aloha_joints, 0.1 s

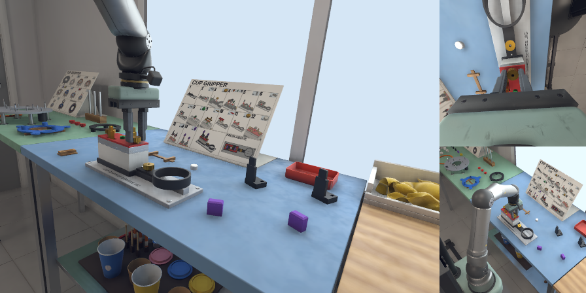R joints -28 20 0 107 -1 52 120, 463 221 106, 1 -1 -100, -100 3 -1, 25. Torso joints 475. Base. Camera 114 -286 246, 79 56 -25, 59 -80 8
[-0.483, 0.357, 0.003, 1.867, -0.012, 0.916, 2.093, 0.22, 0.475, 0.000, 0.000, 0.000]

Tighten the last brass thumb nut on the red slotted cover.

[-0.500, 0.358, -0.020, 1.865, -0.002, 0.918, 2.196, 0.00, 0.475, 0.000, 0.000, 0.000]
